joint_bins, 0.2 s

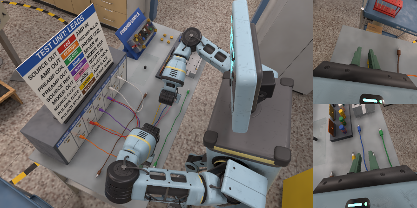R joints 118 23 -125 119 -94 104 5, 360 -249 928, 0 -72 -70, -100 0 0, 22. L joints 117 25 -125 120 -96 105 4, 361 260 928, 1 72 -70, 100 0 1, 22. Torso joints 467. Base. Camera 256 506 1895, 14 -55 -82, -92 -38 10

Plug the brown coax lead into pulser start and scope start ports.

137 126 132 107 132 130 103 52 142 136 123 113 126 123 98 50 127 128 128 128
